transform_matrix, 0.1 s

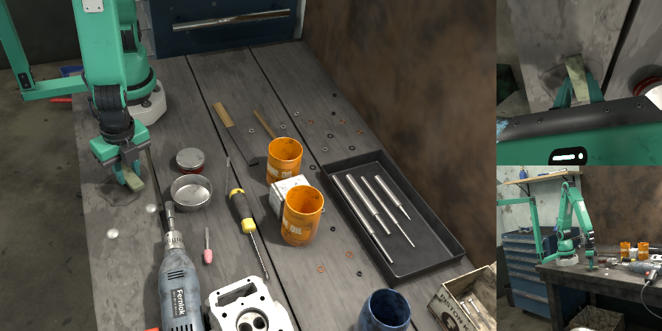R 247 -45 15, -2 0 -100, -37 93 1, 27. Camera 973 -30 771, -65 24 -72, 31 95 3
matrix: -0.929 -0.370 -0.015 0.247 -0.370 0.929 0.003 -0.045 0.013 0.008 -1.000 0.015; gripper: 0.027

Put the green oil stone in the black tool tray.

matrix: -0.929 -0.370 -0.016 0.249 -0.370 0.929 0.003 -0.044 0.013 0.008 -1.000 0.031; gripper: 0.000
